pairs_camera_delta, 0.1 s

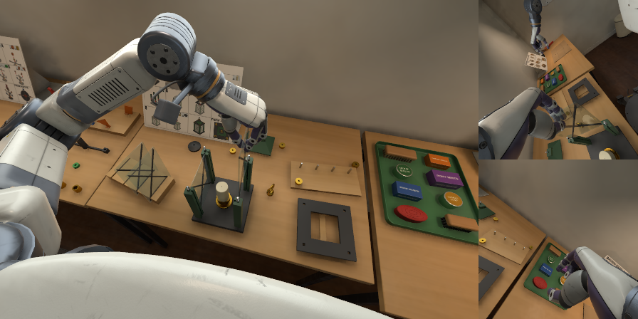R 482 46 392, 0 57 82, 26 -79 55, 22, tips 15 21 124, 15 73 125, 6 43 74, -10 40 66, -21 40 59. L 14 -33 441, 6 55 83, -99 -6 12, 0, tips 14 -37 125, 23 -50 125, 6 -52 125, -10 -43 56, -22 -41 51. Base. Head 14 55. Camera 1454, 0 -57 -82

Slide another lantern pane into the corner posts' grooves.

R: position x=+0 y=+0 z=+0 grip=-1 thumb thumb_x=+0 thumb_y=+0 thumb_z=+0 index index_x=+0 index_y=+0 index_z=+0 middle middle_x=+0 middle_y=+1 middle_z=+0 ring ring_x=+0 ring_y=+0 ring_z=-1 little little_x=+0 little_y=+0 little_z=+0 | L: position x=+0 y=+2 z=+2 rotation rx=+0.2 ry=+0.0 rz=+0.2 thumb thumb_x=+5 thumb_y=-14 thumb_z=-5 index index_x=-2 index_y=+7 index_z=-3 middle middle_x=-1 middle_y=+6 middle_z=-3 ring ring_x=+0 ring_y=+0 ring_z=+0 little little_x=+0 little_y=+0 little_z=+0 | base forward=+0 left=+0 turn_left=+0.0
